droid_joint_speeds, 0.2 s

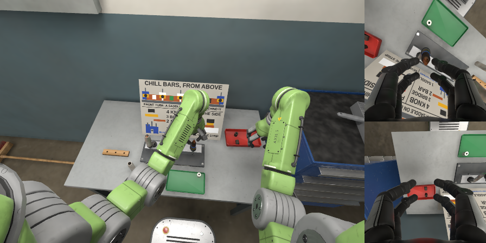R joints 13 -22 80 56 117 151 14, 464 -284 1041, 0 0 -100, -1 100 0, 35, tips 18 -26 146, 18 26 146, -18 26 146, -18 -25 146. L joints -26 10 31 73 119 149 87, 493 -8 982, 0 0 -100, -53 85 0, 24, tips 18 20 146, 18 -20 147, -18 -20 147, -18 20 147. Torso joints 831. Base. Head 5 55. Camera 106 5 1667, 57 5 -82, 9 -100 0

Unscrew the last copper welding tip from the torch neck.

[0.00, 0.00, 0.00, 0.00, 0.00, 0.00, 0.00, 0.72, 0.000, 0.000, 0.000, 0.000, 0.000, 0.000, 0.000, 0.000, 0.000, 0.000, 0.000, 0.000, -0.04, -0.03, 0.08, -0.08, 0.06, -0.11, -0.63, 0.81, 0.000, 0.000, 0.000, 0.000, 0.000, 0.000, 0.000, 0.000, 0.000, 0.000, 0.000, 0.000, 0.000, 0.000, 0.000, 0.00, 0.00, 0.00]
